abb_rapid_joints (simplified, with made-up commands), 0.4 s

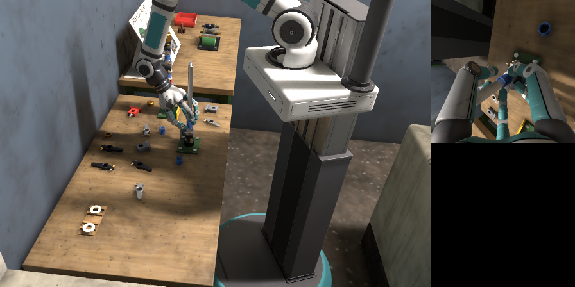R joints 34 57 106 -5 52 33, 321 -200 114, -51 27 -81, 31 -82 -47, 42, tips 0 -29 147, 26 -9 147, 18 25 146, -16 22 147, -28 -9 147. Torso joints 852. Base. Camera 618 1004 937, -26 -76 -60, -96 28 6
MoveAbsJ [34.5,57.5,105.9,-5.0,51.9,33.3], v10, fine, tool0;
g_MoveTo 42.0;
Set_thumb [0.0,-28.7,147.0];
Set_index [26.4,-8.7,146.7];
Set_middle [18.0,25.2,146.4];
Set_ring [-16.3,22.0,147.2];
Set_little [-27.5,-8.8,147.0];
Set_torso [852.2];
Set_base [0.0,0.0,0.0];

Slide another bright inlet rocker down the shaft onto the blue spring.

MoveAbsJ [34.3,55.5,105.1,-4.7,54.8,33.1], v60, fine, tool0;
g_MoveTo 39.8;
Set_thumb [0.0,-27.7,147.0];
Set_index [27.2,-8.8,146.7];
Set_middle [16.1,22.3,146.7];
Set_ring [-16.7,22.5,147.2];
Set_little [-26.2,-8.6,147.0];
